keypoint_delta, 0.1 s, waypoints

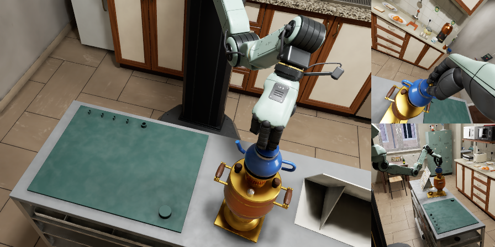R 235 666 499, 0 100 -6, -52 -5 -85, 5, tips 20 39 149, 31 63 150, 8 65 149, -13 52 68. Base. Camera 1093, 3 77 64, 100 -4 0

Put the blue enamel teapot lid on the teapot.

R500502499497500495502501504t502506498i498494497m500499500r500500500 B500500500
